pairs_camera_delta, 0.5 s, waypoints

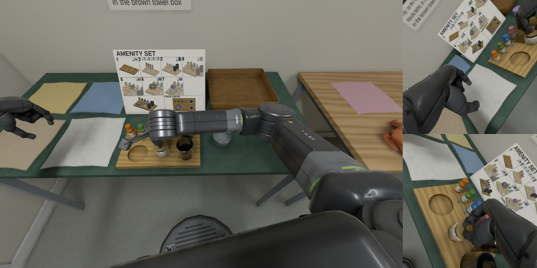R -168 32 588, -1 60 80, -56 -66 49, 7, tips 14 29 124, 23 47 124, 6 56 125, -10 43 56, -22 42 51. L -497 -18 471, -1 60 80, -38 74 -55, 27, tips 15 -18 124, 16 -76 125, 6 -43 74, -10 -40 66, -21 -39 60. Base. Head -12 52. Camera 592, 1 -60 -80

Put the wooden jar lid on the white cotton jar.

R: position x=-1 y=+5 z=+6 grip=-7 thumb thumb_x=+0 thumb_y=+9 thumb_z=-2 index index_x=-1 index_y=-2 index_z=-1 middle middle_x=+0 middle_y=-6 middle_z=-3 ring ring_x=+0 ring_y=+0 ring_z=+0 little little_x=+0 little_y=+0 little_z=+0 | L: position x=+0 y=+0 z=+0 grip=-1 thumb thumb_x=+0 thumb_y=+0 thumb_z=+0 middle middle_x=+0 middle_y=+0 middle_z=+0 ring ring_x=+0 ring_y=+0 ring_z=+0 little little_x=+0 little_y=+0 little_z=+0 | base forward=+0 left=+0 turn_left=+0.0
